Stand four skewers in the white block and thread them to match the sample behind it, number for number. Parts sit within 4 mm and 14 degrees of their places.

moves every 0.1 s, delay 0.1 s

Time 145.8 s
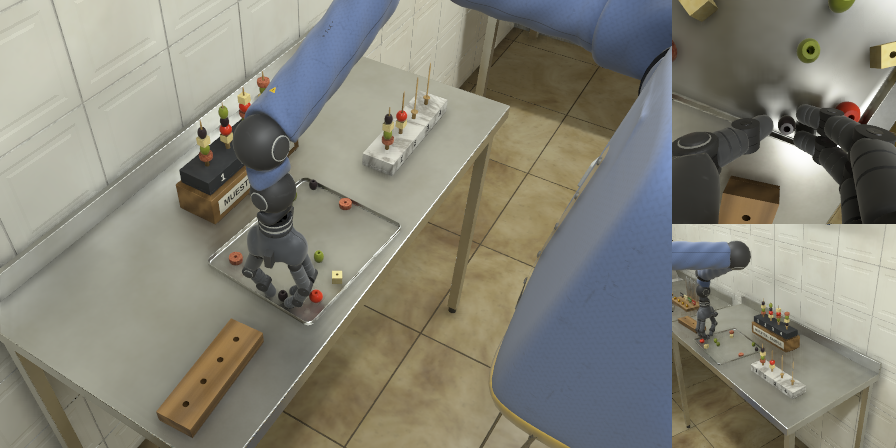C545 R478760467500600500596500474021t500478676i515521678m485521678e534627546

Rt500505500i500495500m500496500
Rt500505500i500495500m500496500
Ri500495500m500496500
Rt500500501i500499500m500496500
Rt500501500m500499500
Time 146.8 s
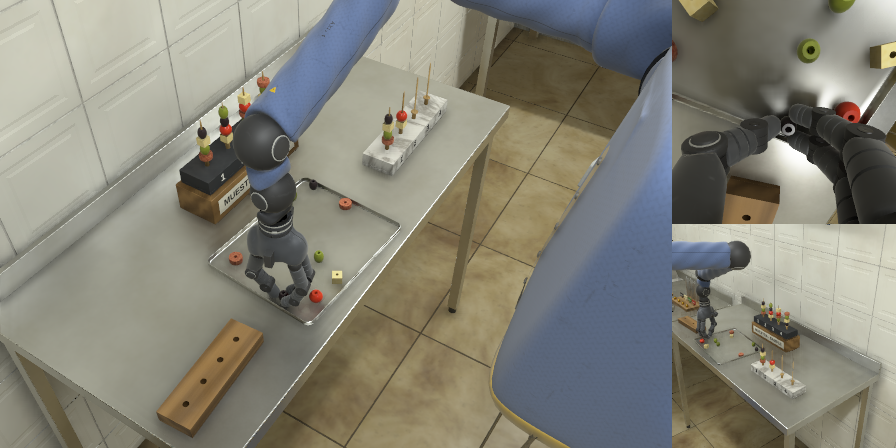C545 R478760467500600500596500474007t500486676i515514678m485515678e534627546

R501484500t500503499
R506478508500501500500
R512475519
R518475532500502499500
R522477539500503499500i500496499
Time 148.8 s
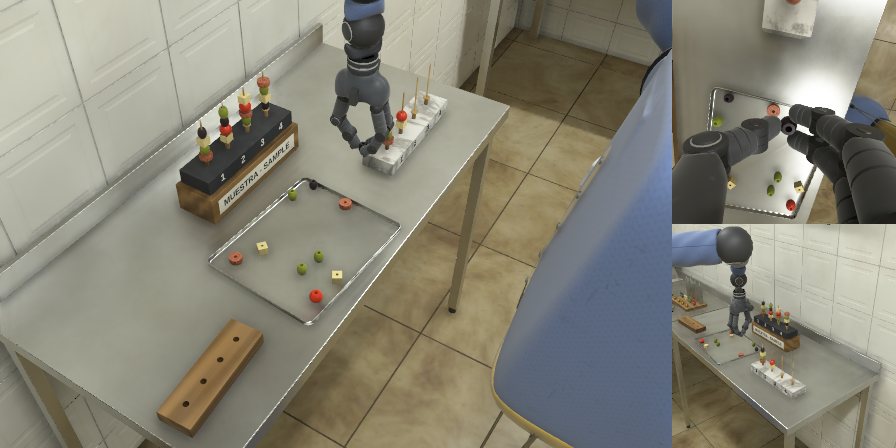C545 R518724542501600501591499459006t500486677i515514678m485515678e610600580

R525486544501503499500e538497502
R525487545501503500500e536497500
R525488544501503500500e536500500
R525490545501503499500e534502500
R525491545501503499500e529501499
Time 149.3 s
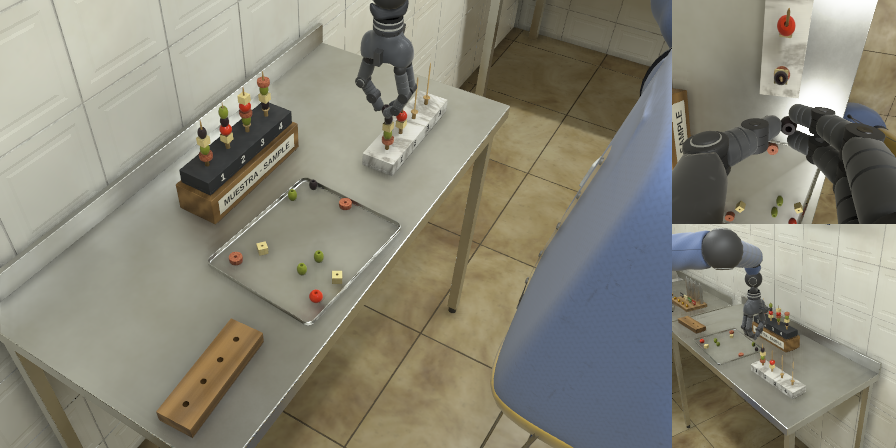C545 R530718566501600501589499454006t500486677i515514678m485515678e631599581

R522494540501503499500e525503499
R519494533e520503499
R514497523501502499500e511501499
R509497514
R504498505501501500500
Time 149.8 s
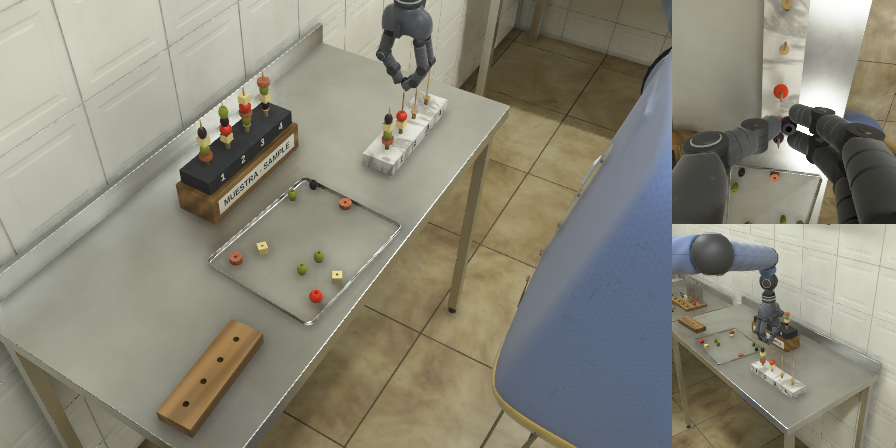C545 R541715586502600501587498450006t500486677i515514678m485515678e643599580

hold
hold
hold
hold
R498503502
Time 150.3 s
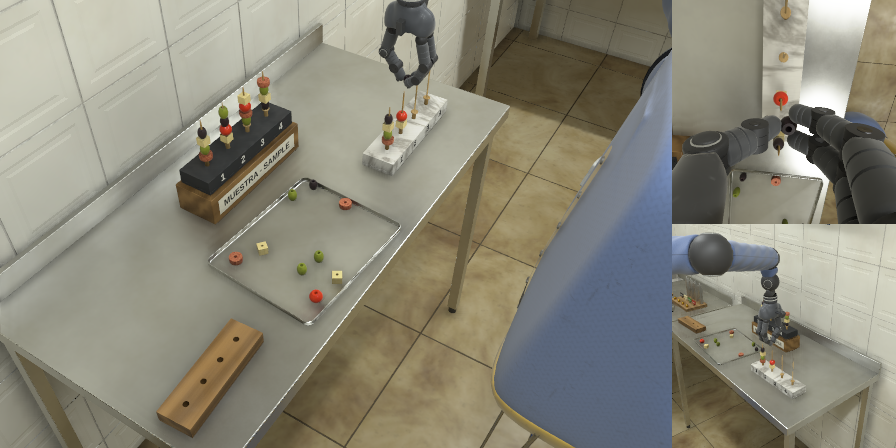C545 R542715588502600501586499449006t500486677i515514678m485515678e644600580

R496508505
R497511504
R499511501
R500509499
R500507498
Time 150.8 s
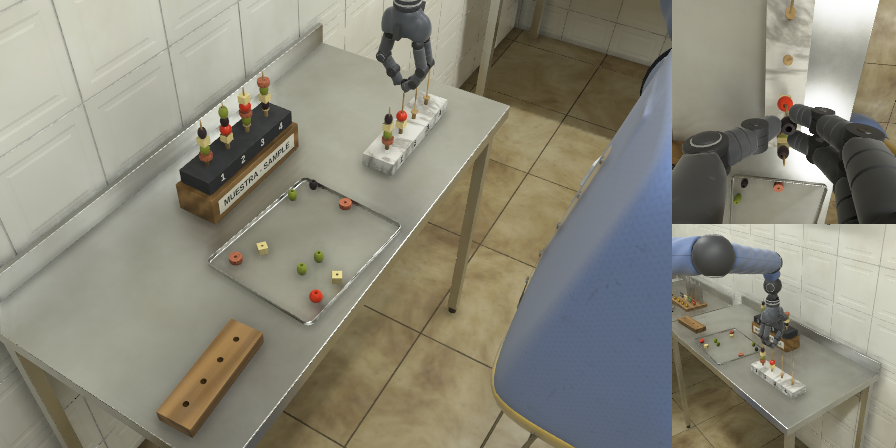C545 R541720590503600501586498449006t500486677i515514678m485515678e641601581

R500508498
R500510498
R500512499
R500513499
R500515498
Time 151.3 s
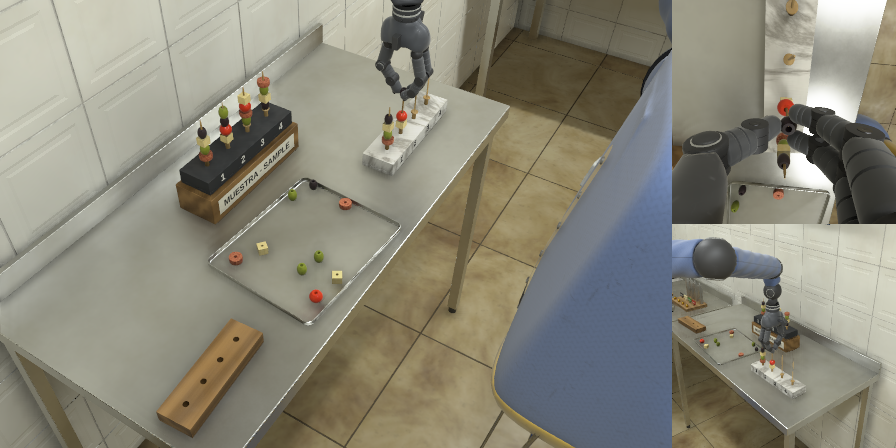C545 R541726590502600501586499449006t500486677i515514678m485515678e640604581

R500515498
R500515498
R500514498i500495498m500498500e495505501
R501510498
R501504499t500503499i500497499m500499500
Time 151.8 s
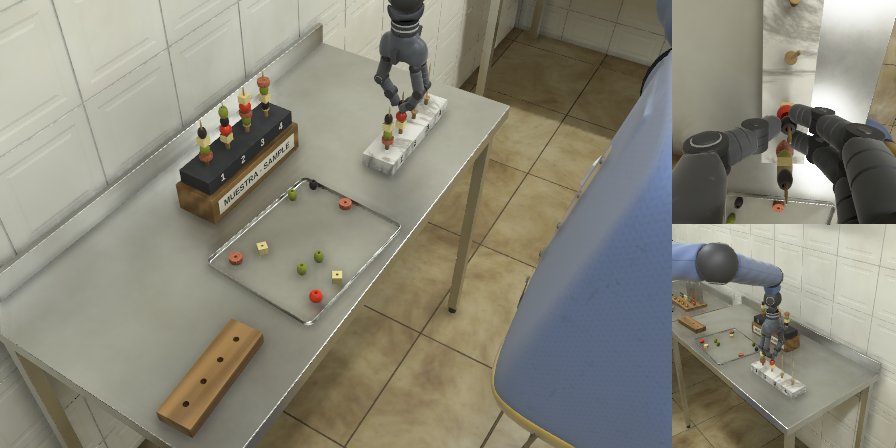C545 R540735590503600501586498450006t500486677i515514678m485515678e638607582

R501501498t500501500i500499500
R500499498t500499500i500501500m500501499
Rt500498500i500502500m500502500
Rt500497500i500504500m500504500
Rt500495500i500505500m500505500
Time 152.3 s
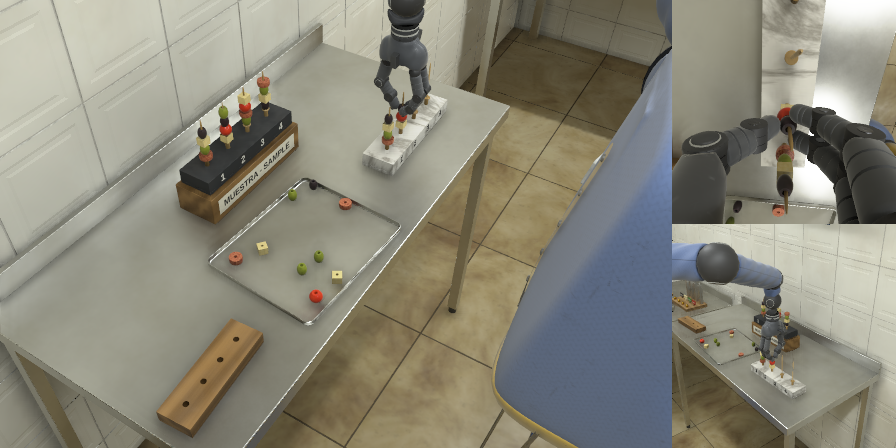C545 R540736590502600501586499449008t500485677i515515678m485516678e638607582

Rt500491500i500509500m500509500
Ri500506500m500505500
hold
hold
hold
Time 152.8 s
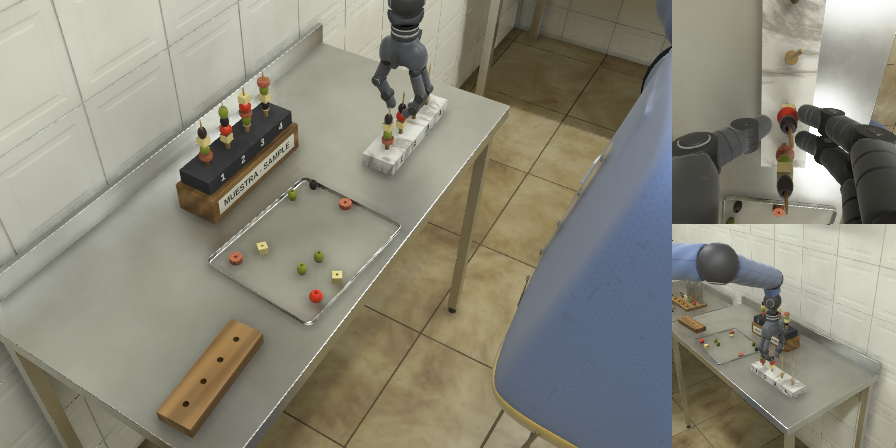C545 R540736590502600501586499449026t500475677i515524679m485523678e638607582

hold
R500486499
R500472498
R498457495
R496451488t500501499i500499499e503483498
R487460473t500504499i500496499m500498500e492484499
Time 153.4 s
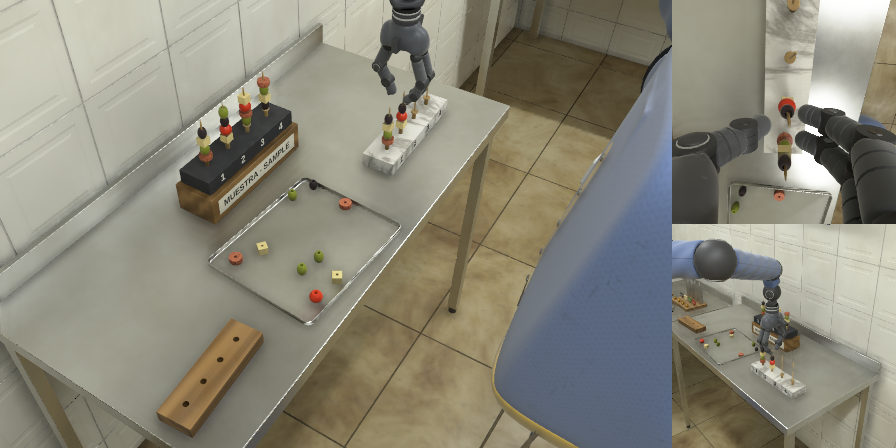C545 R540724589502600502586499449026t500475677i515524679m485523678e640604581

R479476458t500502500i500498500e478489500
R473494450t500503500i500498500e468494501
R473505448t500499500i500501500
R474512447t500499500
R475514447
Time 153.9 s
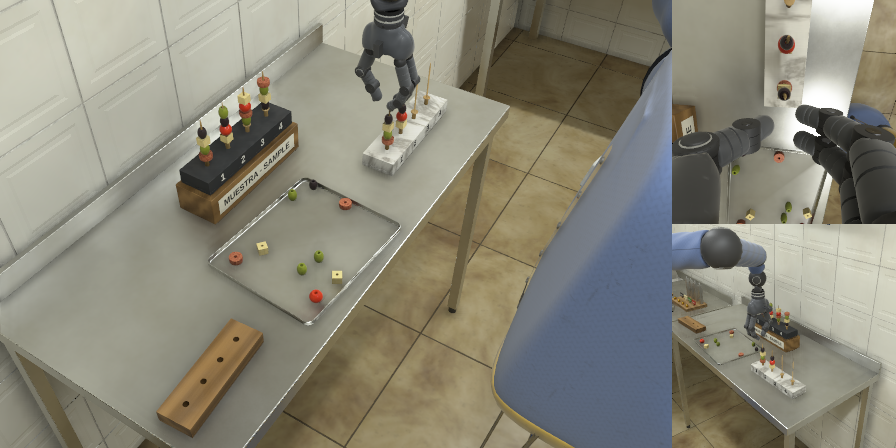C545 R529718566502600502586499449021t500478676i515521678m485521678e630598581

R475515448499500501500e462506499
R475516449e461507498
R475516449e460509497
R475518449e457511495
R475518450e455511493
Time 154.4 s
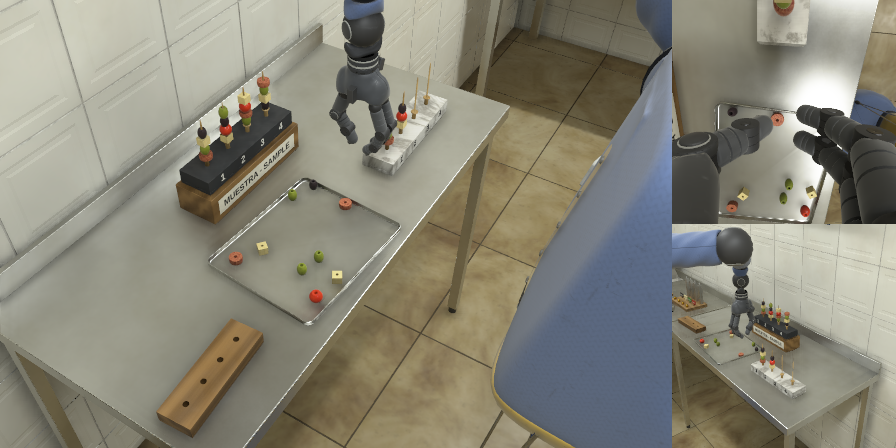C545 R516727540502600502586499449022t500477676i515522678m485521678e608601580

R475518449499500501500e455513491
R476517449
R476518450
R475518450
R475519450e453516483
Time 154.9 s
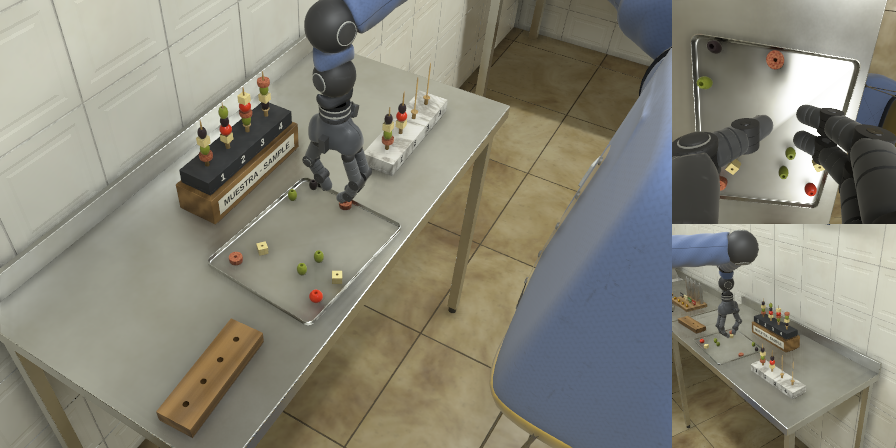C545 R503737514501600501586499449022t500477676i515522678m485521678e582608574

R475518450e454515481
R476518451500500501500
R479517456
R482512463
R488509473499500501500e479510487
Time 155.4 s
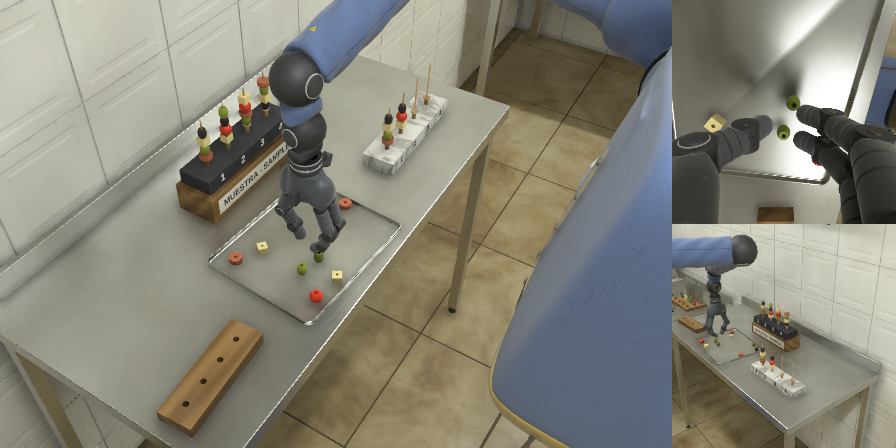C545 R490747490501600501586500449022t500477676i515522678m485521678e557616563

R493506482
R496502491
R499500496500500501500
hold
hold
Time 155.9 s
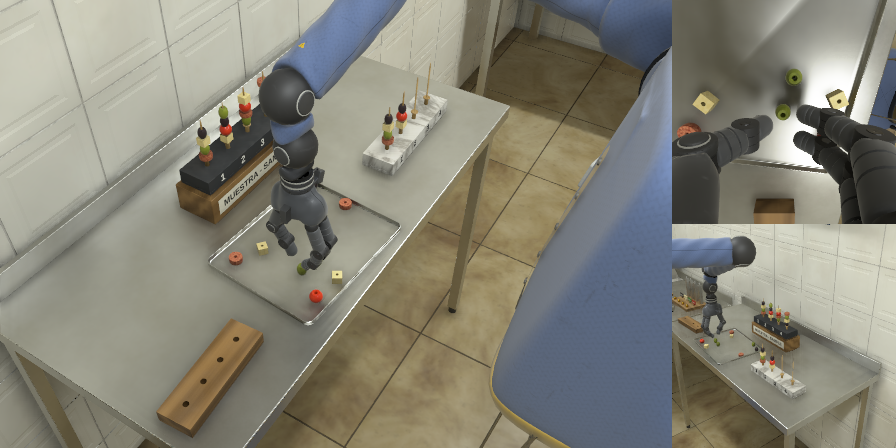C545 R487750484500600500586500449022t500477676i515522678m485521678e550619558

hold
R499505500
R498512501
R498517500
R499517500
R500514500
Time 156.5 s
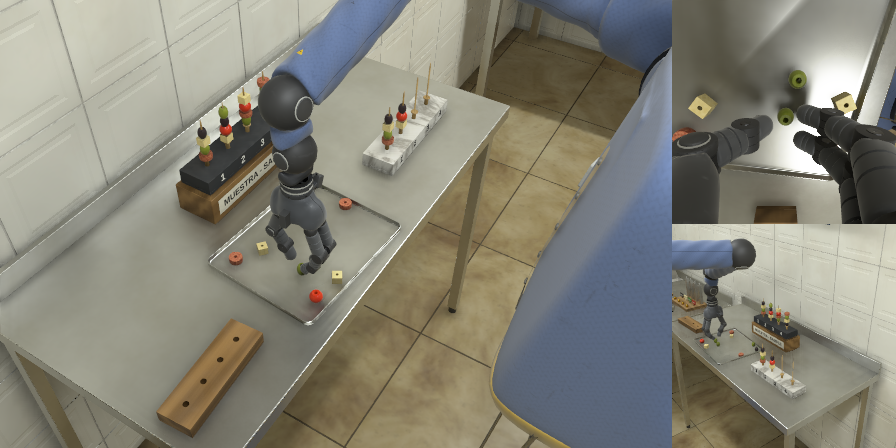C545 R487754484500600500586500449022t500477676i515522678m485521678e549622558

R500510499
R500505498
R500502498
hold
hold
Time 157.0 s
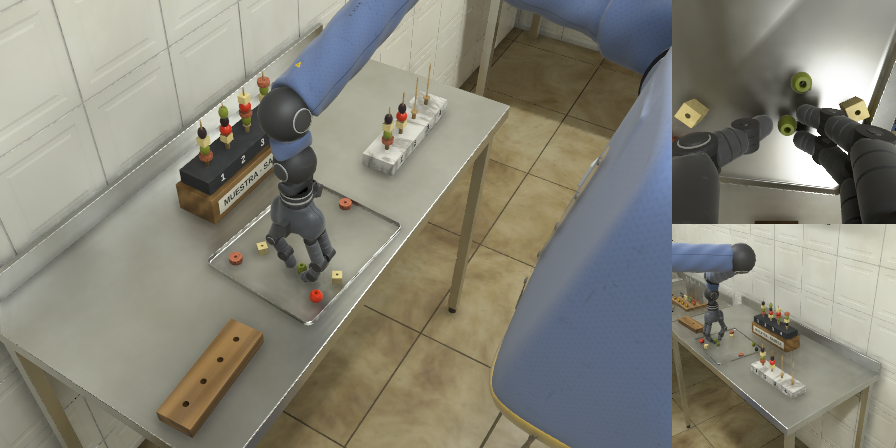C545 R486759484500600500586500449022t500477676i515522678m485521678e549626557

Rt500504500i500496500m500496500
Rt500505500
Ri500496500m500495500
Rt500505500i500495500m500495500
Rt500505500m500495500
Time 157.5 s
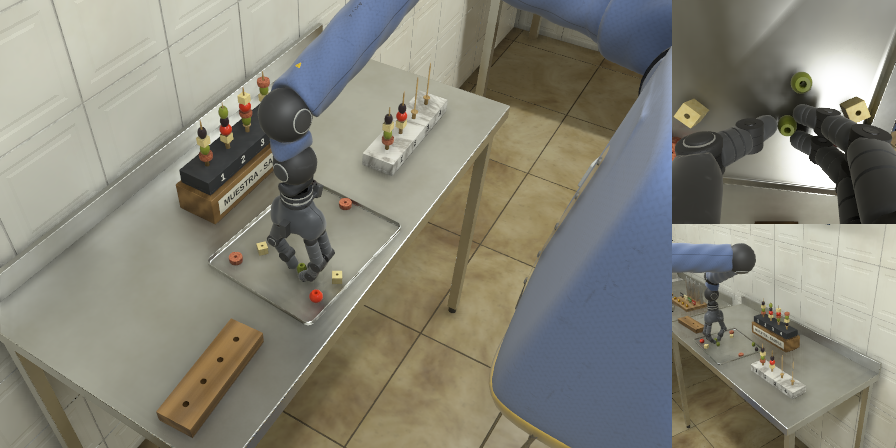C545 R486760484500600500586500449014t500482676i515518678m485517678e549626557

Ri500495500m500495500
Rt500499500i500499500m500501500
Rt500503499i500498499m500498499
Rt500504498i500498499m500497499
hold
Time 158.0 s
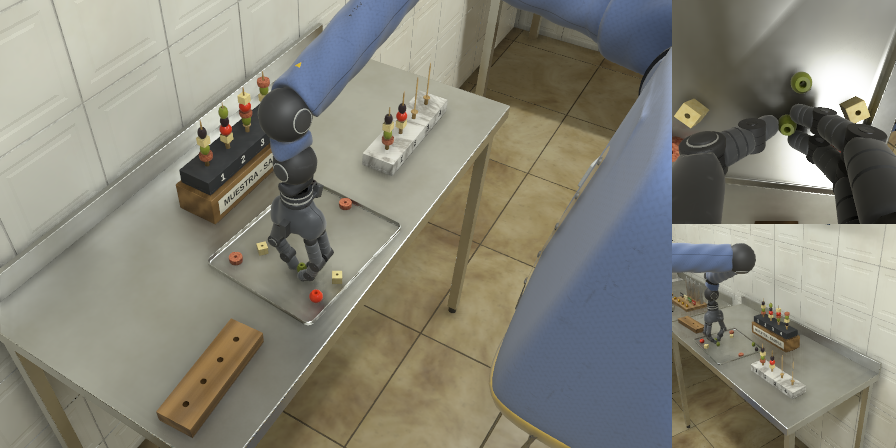C545 R486760484500600500586500449009t500484677i515515678m485515678e549626557

hold
R501491499t500503499
R501482500
R504473505
R509470513e516477511
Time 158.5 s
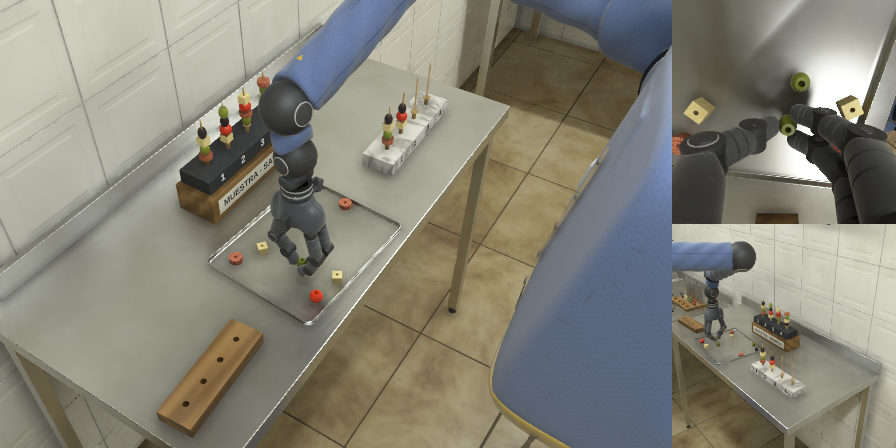C545 R487755485500600500586500449008t500484676i515515678m485515678e550624558

R515468526
R521470536
R525473543t500504499i500497499
R526476545
R526479545e549483520
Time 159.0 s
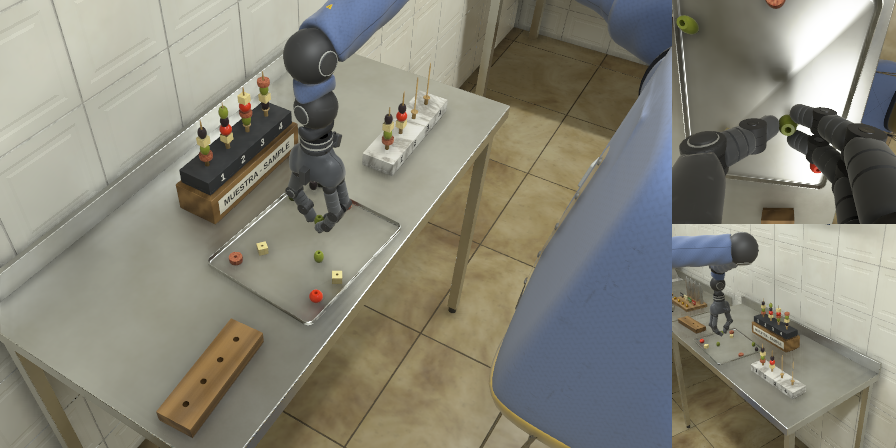C545 R496740502499600500586501449008t500484677i515515678m485515678e567612568

R526480545m500496498
R526480546
R526481546
R526481545e549490511
R526481546e549490509
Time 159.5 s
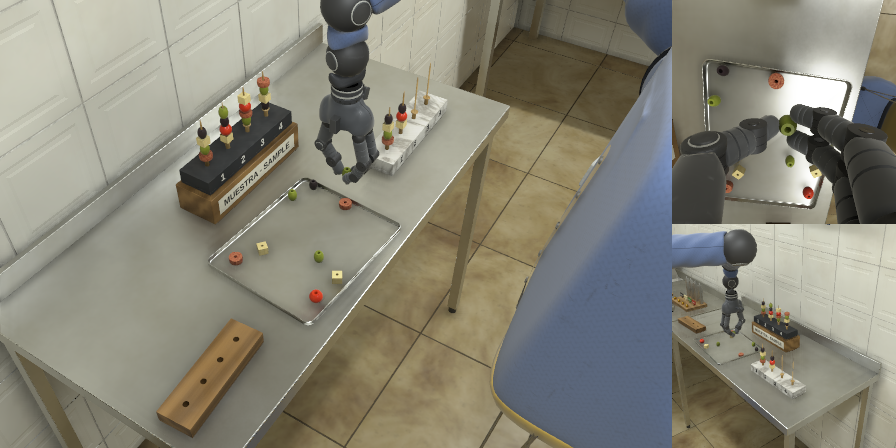C545 R510730527500600500586500449008t500485677i515515678m485514678e594605577

R527482546e548493507
R527482546e549494506
R526483547e546496504
R526484547e543497502
R527485547e542499501
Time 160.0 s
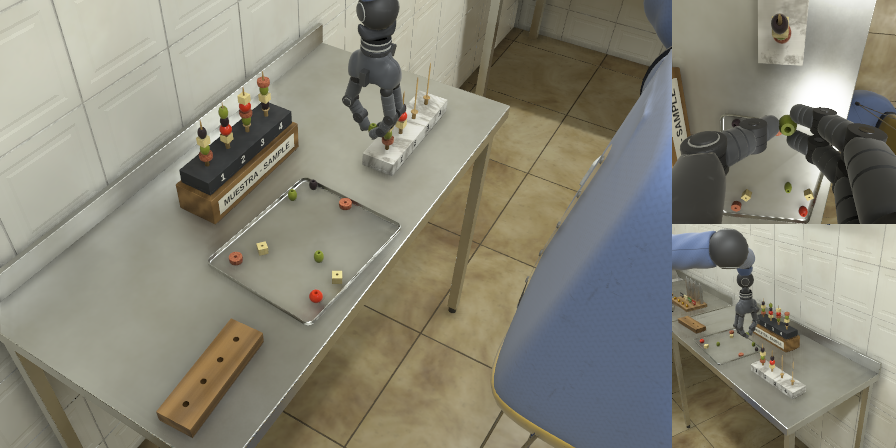C545 R524722553500600500586500449008t500485677i515515678m485514678e619601581

R527486547e540499500
R527488547e537501499
R526489546e532501498
R524492541e526502498
R519494534e519501498
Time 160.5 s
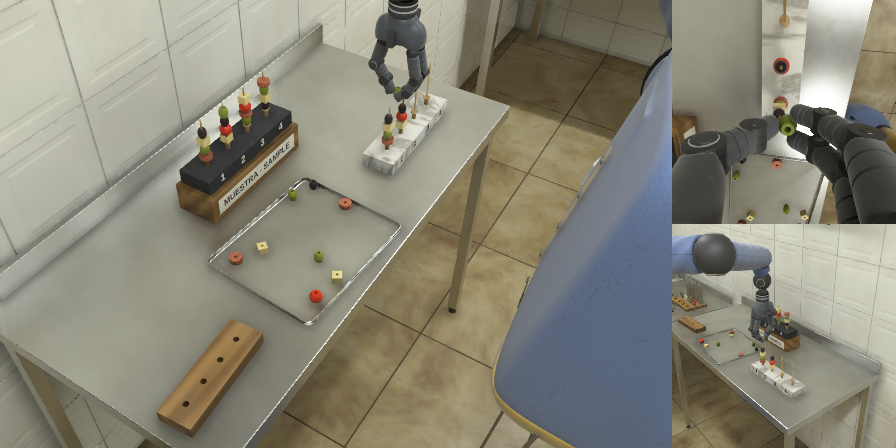C545 R537716578500600500586500449008t500485677i515515678m485514678e640600581

R514496523
R509498514
R503497506
R501498501
hold
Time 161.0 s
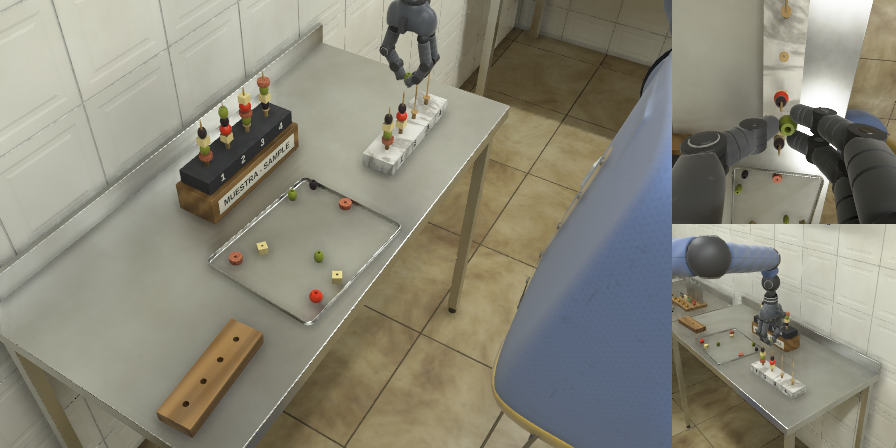C545 R542715588500600500586500449008t500485677i515515678m485514678e646600580

hold
hold
R498503500
R496509502m500498499
R496511502
R498511500
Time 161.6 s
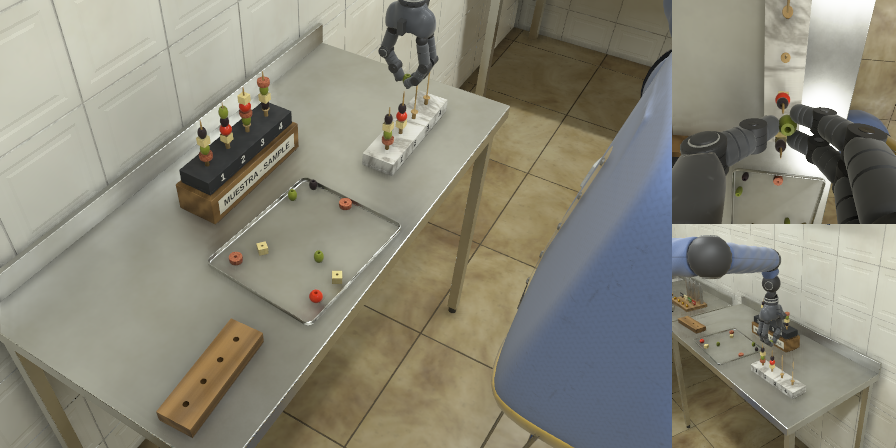C545 R542717589500600500586500449008t500485677i515515678m485514678e645601580

R499509499
R500507498
R501507498
R501509498
R500511498
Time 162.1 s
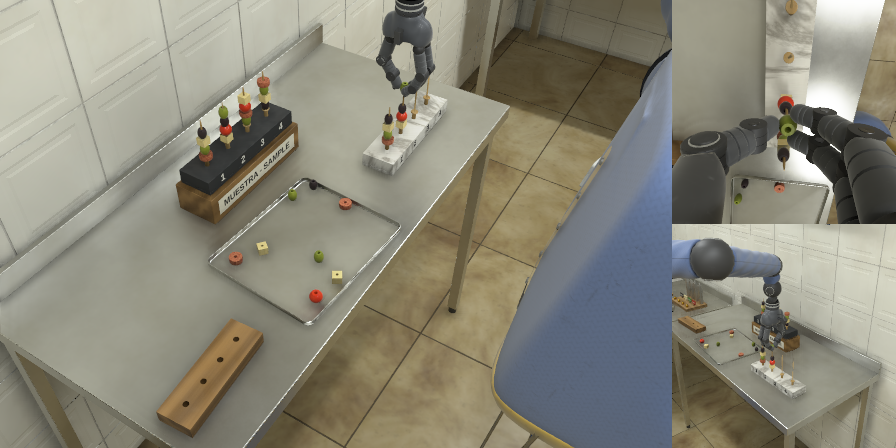C545 R541723589500600500586500449008t500485677i515515678m485515678e643603581

R499511498
R500511498
R501510498
R500507498
R500504498t500503499i500498499
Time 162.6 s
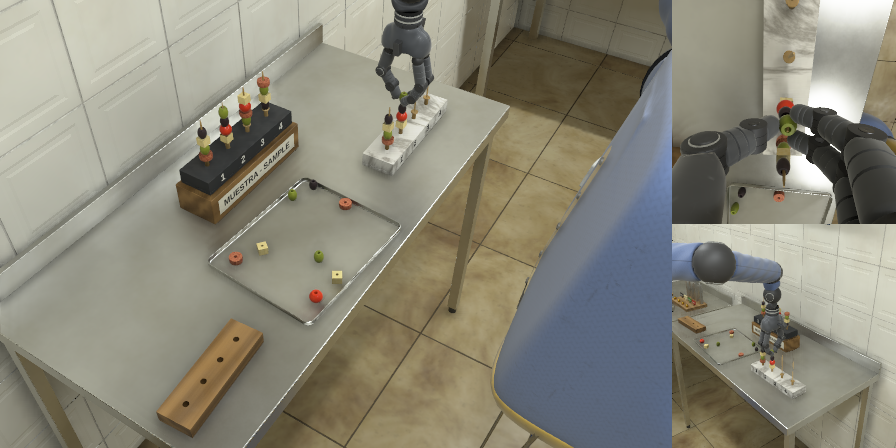C545 R541729589500600500586500449008t500485677i515515678m485515678e642606581

R500501498t500501500i500499500m500499500e498498500
Rt500499500i500501500m500501500e498498500
Rt500498500i500502500m500502500
Rt500496500i500504500m500504500
Rt500495500i500505500m500505500
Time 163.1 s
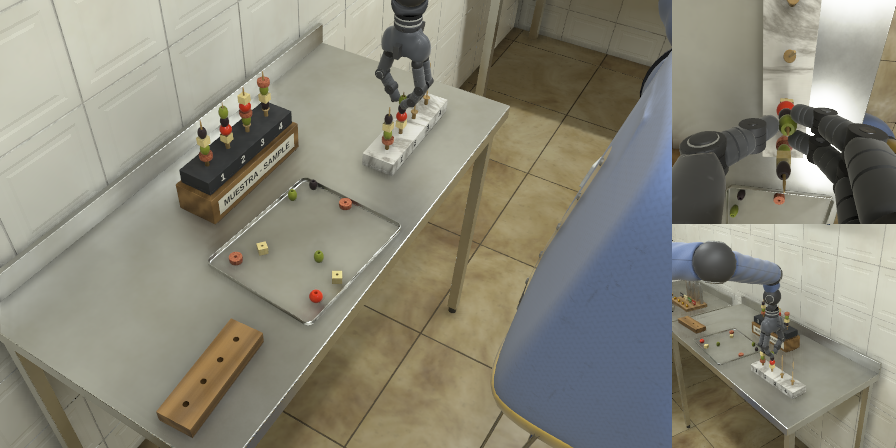C545 R541731589500600500586500449010t500483677i515516678m485516678e641605581

Rt500493500i500507500m500507500
Ri500505500
hold
Ri500501500
hold
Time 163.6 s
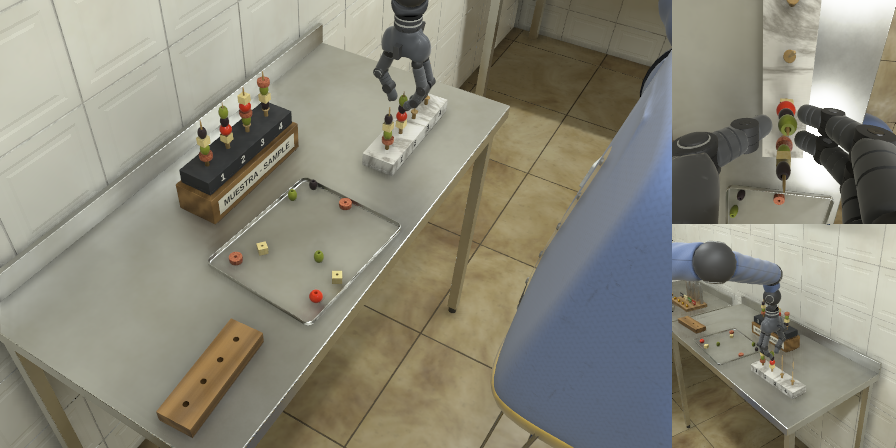C545 R541731589500600500586500449026t500476677i515524678m485523678e641606581

hold
R500486499
R499473497t500501500
R495463487500499500500t500504498i500497499m500498499
R490462476500498500500t500501500i500498500m500498500
R482474463500497500500t500503499i500498499e485488500
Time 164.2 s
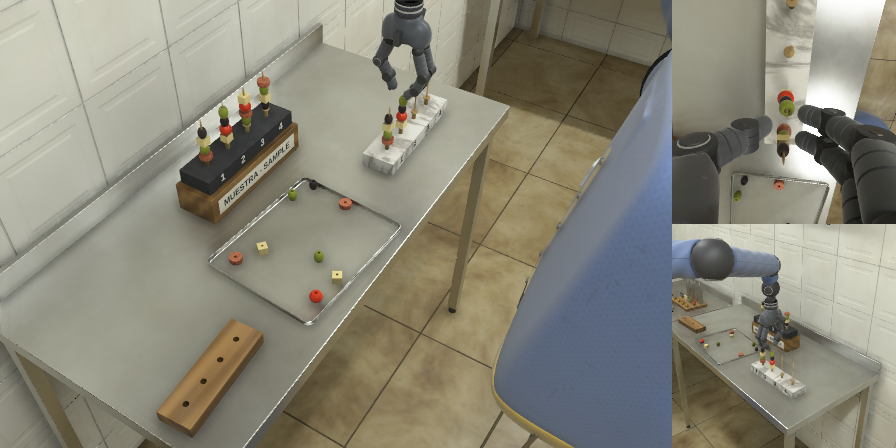C545 R540720586500600500587501450023t500478676i515523678m485523678e643603581

R477492453500497499500t500503500i500498500m500498500
R475506449500496499500t500499500i500500501m500499500
R476513449499496500500
R477515450499497500500e468504502
R478516450499497500500e462503500
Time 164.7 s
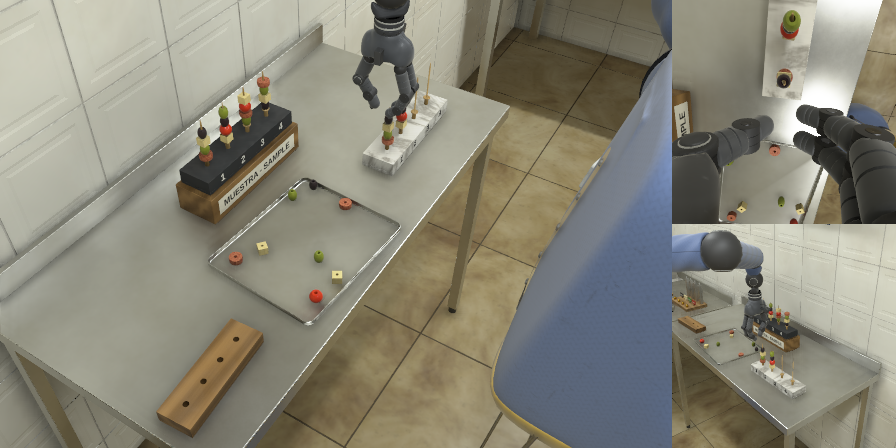C545 R528720562500600501589500455022t500477676i515522679m485521678e630600581

R477517450500496500500i500500499
R478518450500496500500
R477518451499497501500
R478519451499497501500m500501500e459511495
R478519451500496500500e456510494
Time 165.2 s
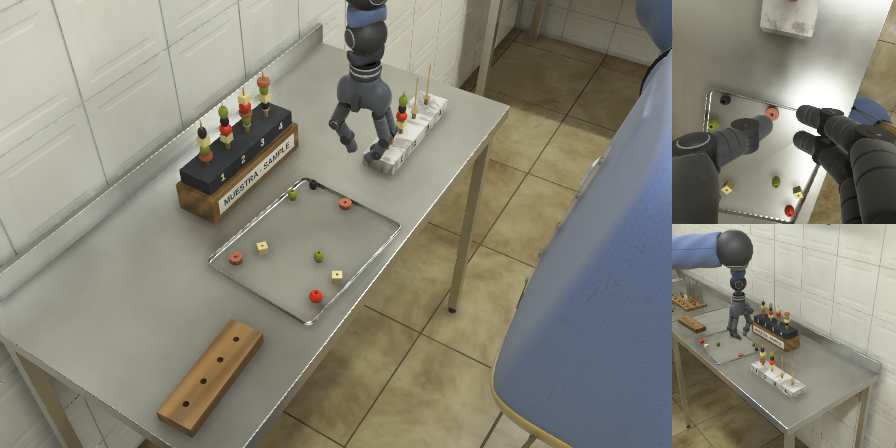C545 R516730537500600500592500461022t500477676i515522678m485521678e608603580

R477518451500496501500e453512490
R478520451500496501500
R478519452500497500500
R478519451499497500500
R478519453499496501500e456517483
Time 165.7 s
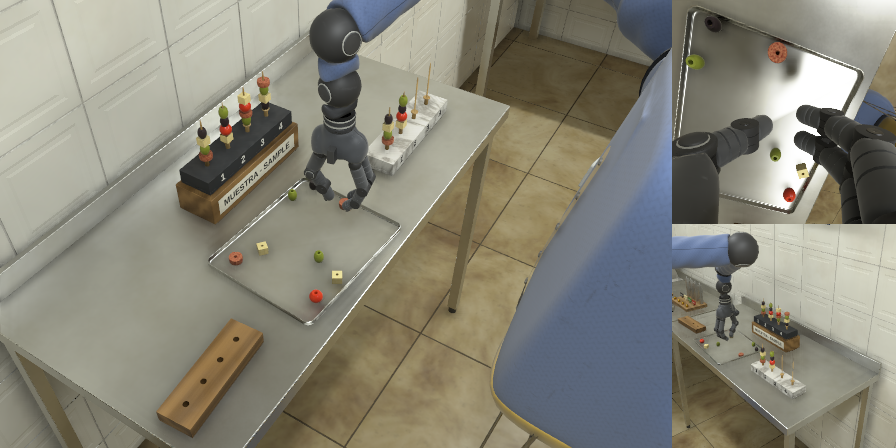C545 R504741512501600501594500467023t500477676i515522678m485522678e582609574

R481518457500496501500e461514484
R483514464500497501500e466513484
R488510473500497500500
R492505482
R497502490
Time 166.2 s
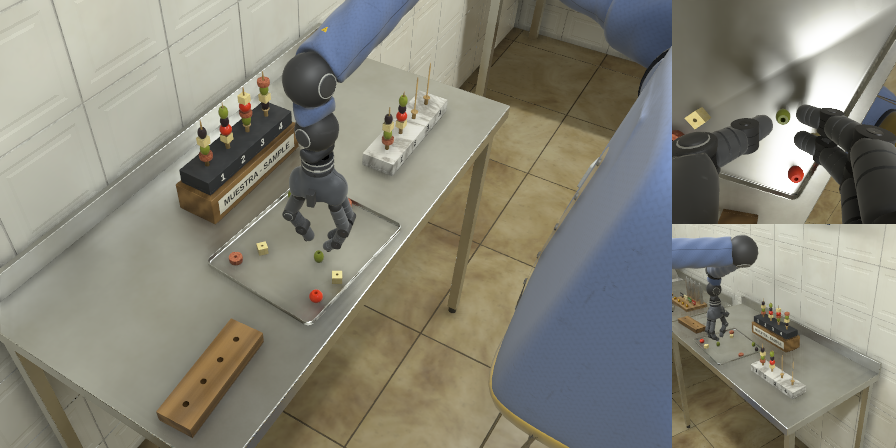C545 R496749493501600501596500473023t500477676i515522678m485522678e561616565

hold
hold
R500506500
R499514501
R499518501
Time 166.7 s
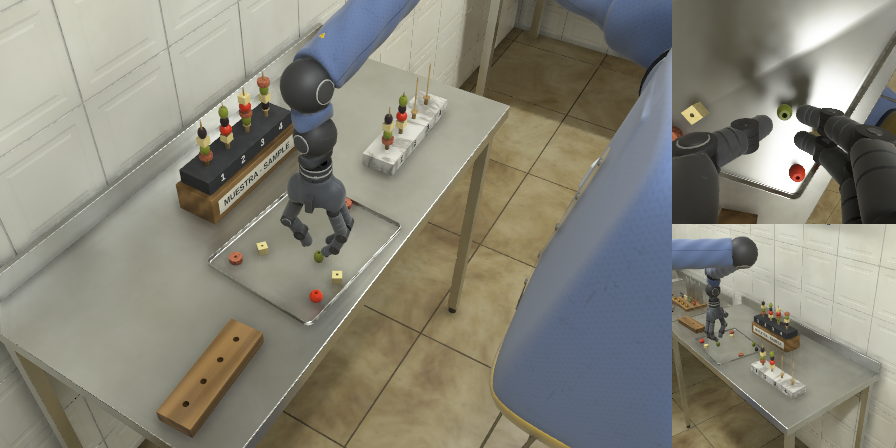C545 R495751492500600500596500473023t500477676i515522678m485522678e559618564

R499516500
R500513499
R501510499
R500506499
hold
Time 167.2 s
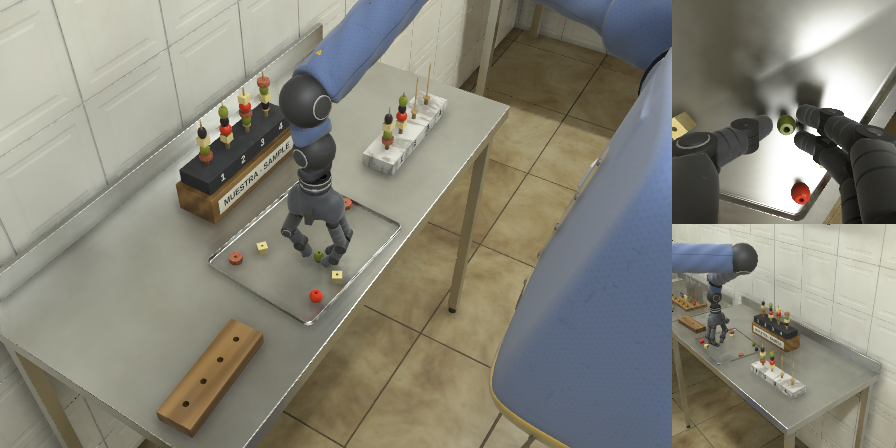C545 R495759493500600500596500473023t500477676i515522678m485522678e559624563

hold
R501499498t500503500i500497500m500496500
Rt500504500i500496500
Rt500504500i500496500m500496500
Rt500504500i500496500m500495500
Rt500504500i500496500
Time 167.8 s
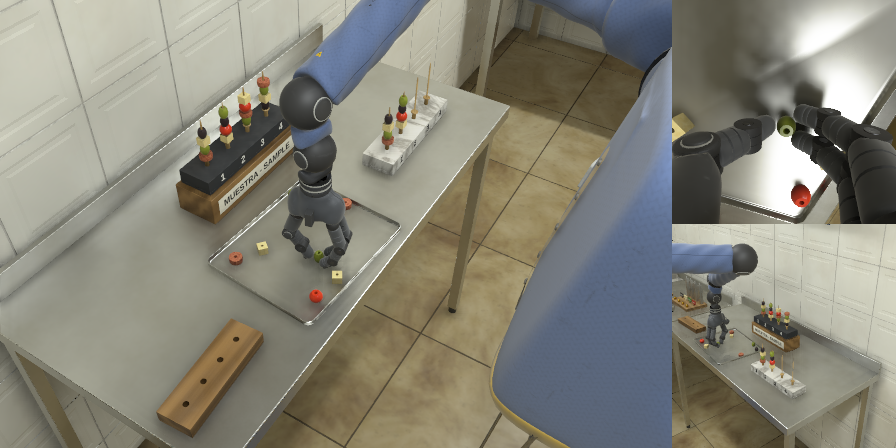C545 R495760493500600500596500473016t500480676i515519678m485518678e559624563

Rt500504500i500496500m500495500
Rt500499500i500496500m500501500
Ri500496500
Ri500495500m500501500
Ri500495500
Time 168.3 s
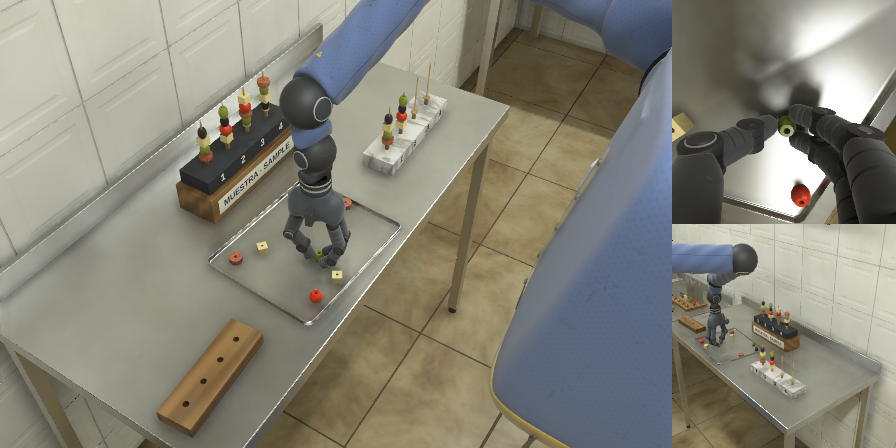C545 R495760493500600500596500473011t500482677i515514678m485516678e559624563

Ri500498500
Rt500501500i500500499m500499500
Ri500501500
Rt500499500i500501500m500501500
Rt500497500i500503500m500503500
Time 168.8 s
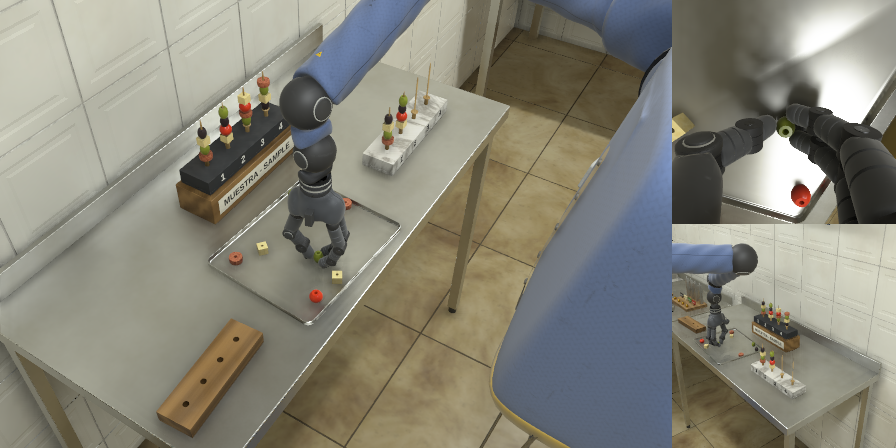C545 R495760493500600500596500473011t500481677i515512678m485517678e559624563

Rt500496500i500504500m500505500
Rt500496500i500508500
Rt500499500i500508500
hold
hold
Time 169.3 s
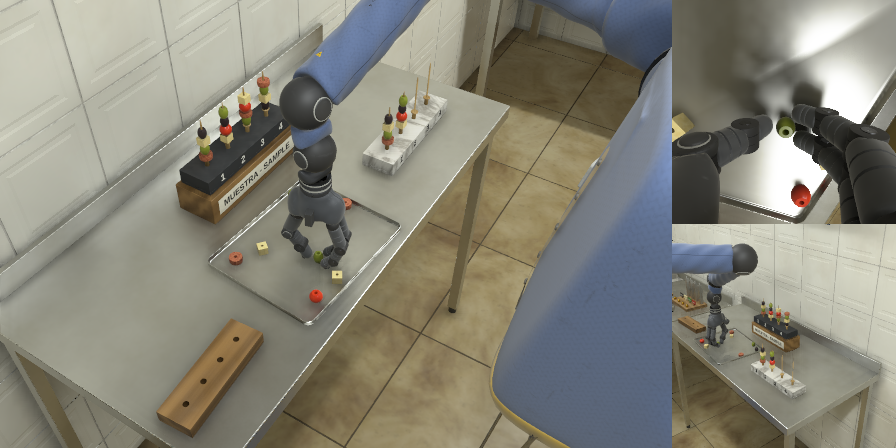C545 R495760493500600500596500473021t500477677i515519678m485521678e559624563

hold
hold
R499499498
hold
hold
Rt500504500i500496500m500495500
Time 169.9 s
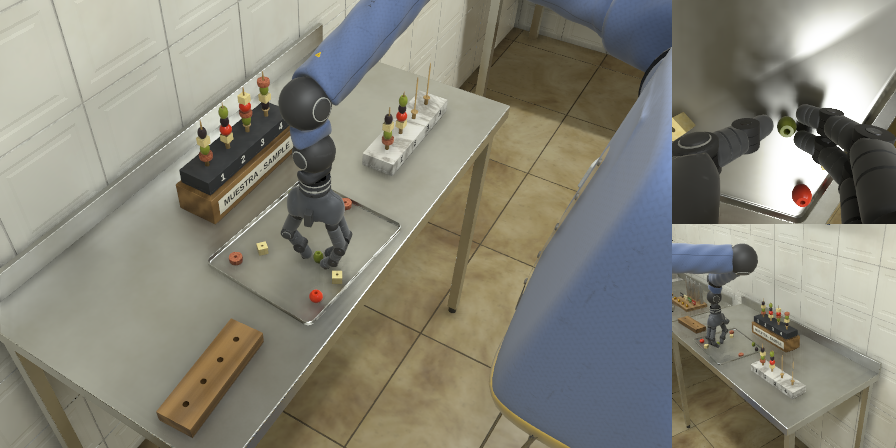C545 R494760493500600500596500473022t500477677i515522678m485522679e558624563

Rt500505500i500495500m500494500
Rt500505500i500495500m500494500
Rt500505500i500495500m500494500
Rt500505500i500495500m500494500
Rt500501500i500495500m500498499
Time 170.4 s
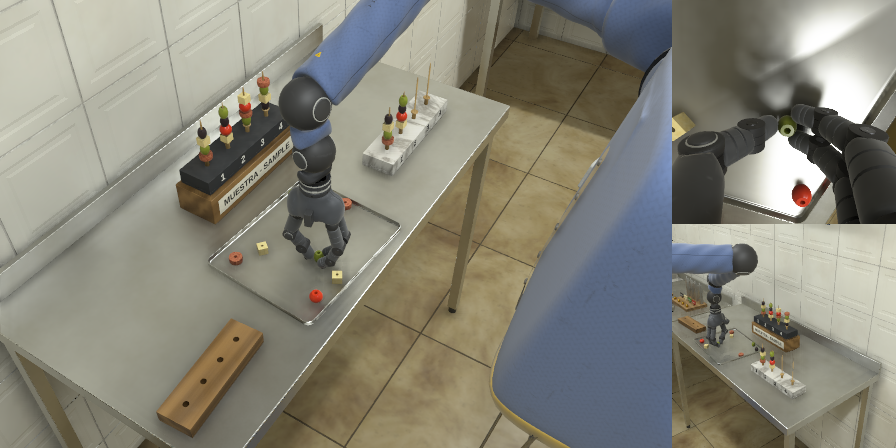C545 R494760493500600500596500473010t500483677i515516678m485515679e558624563

Rt500501500i500499500m500497499
Rt500505498i500498499m500495498
hold
Rt500505498m500496499
hold
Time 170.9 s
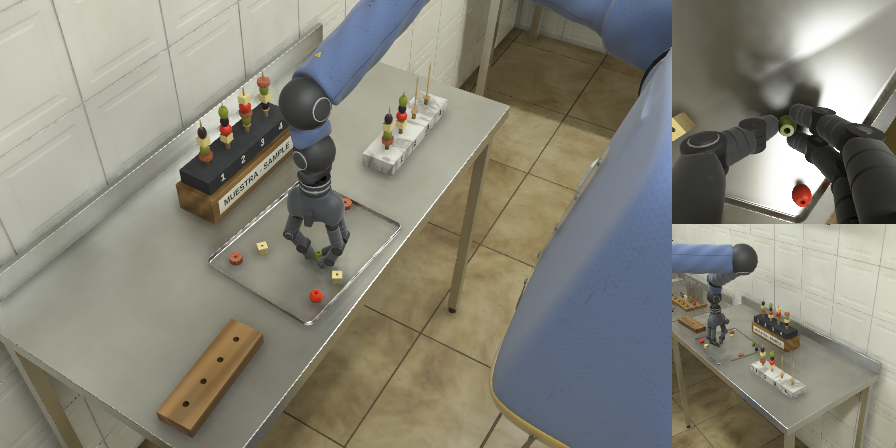C545 R494760493500600500596500473008t500484677i515515678m485514679e558624563

R500497498
R500491498
R501483500
R506477509
R511473519500501500500e523479513
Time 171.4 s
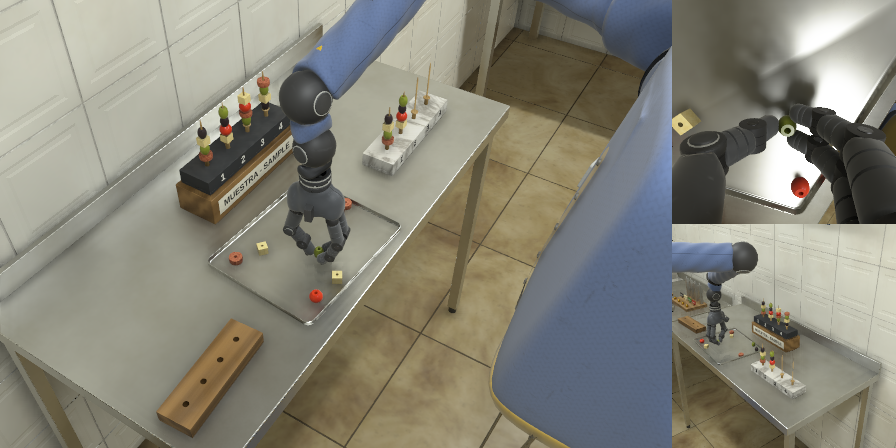C545 R495755493500600500596500473008t500484677i515515678m485514679e559622564

R517473530500502500500
R520473537500503500500
R523475541500503500500i500497498
R523476542500503500500e548484517
R523477543500503499500i500497499e548485515
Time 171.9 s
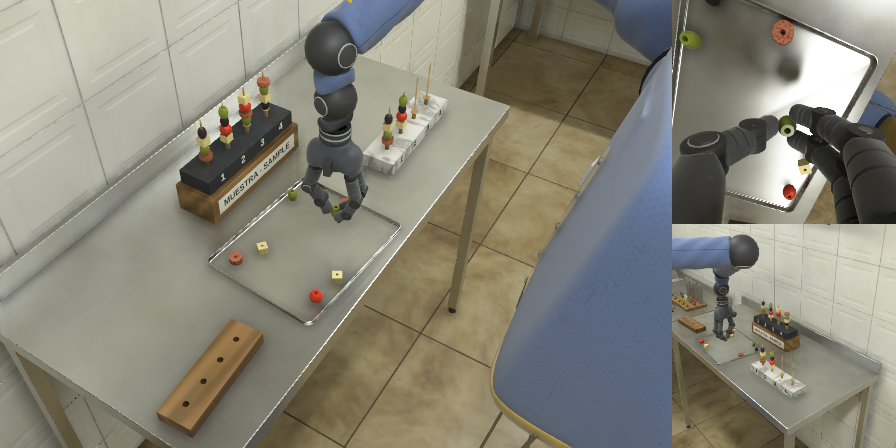C545 R504742512499600500595501469008t500484677i515515678m485514679e577612573

R523477542500503499500e546486512
R523477542500503499500e547487511
R523478542500503500500e548489509
R523479542501503500500e546491507
R524479543501503499500e546492506
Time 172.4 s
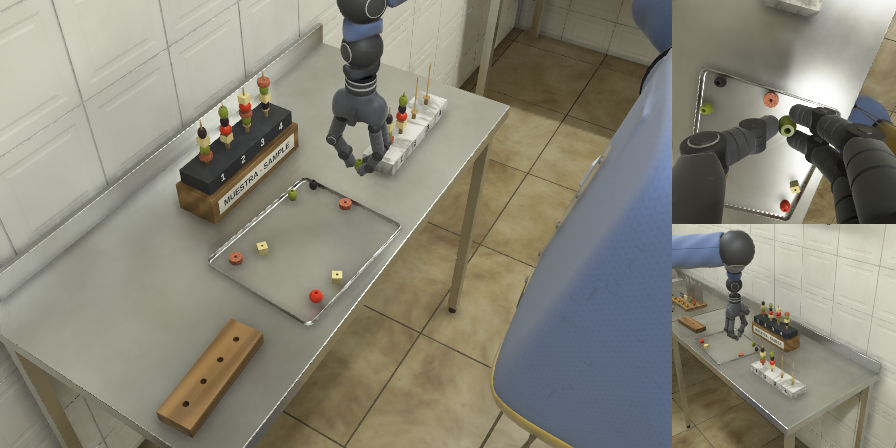C545 R516731535499600500593500464008t500484677i515515678m485514679e603604579

R523478543501503499500e543493504
R523480543500503499500e543494503
R524481544500503500500e542497501
R524481544501503500500e540497500
R524483544501503499500e534498499
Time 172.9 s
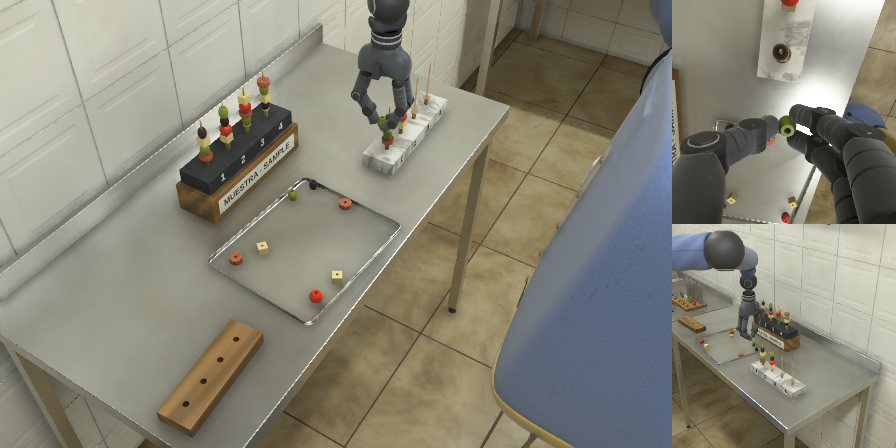C545 R529721559499600499591500459008t500484677i515515678m485514679e627600581

R524484544501503499500e531498498
R524487545501503500500
R525489545501503500500
R526492545
R524495545501503499500e520503498
